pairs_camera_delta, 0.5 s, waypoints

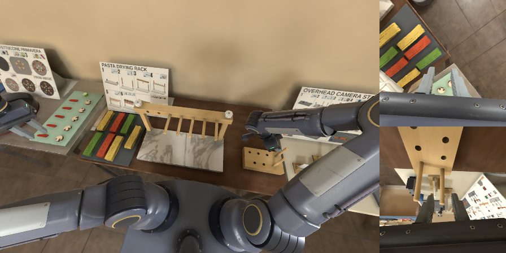R 403 90 644, 68 47 56, 5 -79 61, 32. L -553 23 501, 0 56 83, -80 50 -34, 30. Base. Camera 732, 0 -56 -83

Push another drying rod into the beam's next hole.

R: position x=+60 y=+39 z=+45 rotation rx=+3.6 ry=+5.2 rz=+4.1 | L: position x=+0 y=+0 z=+0 | base forward=+0 left=+0 turn_left=+0.0
